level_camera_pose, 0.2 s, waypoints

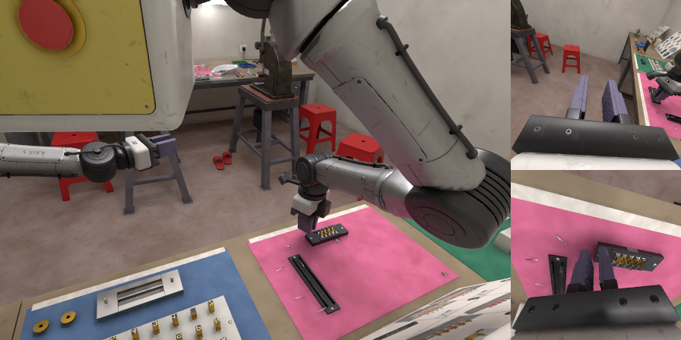R 153 503 578, 0 100 0, 66 0 75, 12. L -219 333 691, 77 0 64, 64 0 -77, 24. Base. Camera 554, 2 51 86, 100 -3 0
R538626394500600500566500575012 L445583423577500564564500423024 B500500500

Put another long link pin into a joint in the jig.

R531627391500600500554500584012 L445583423578500563563500422024
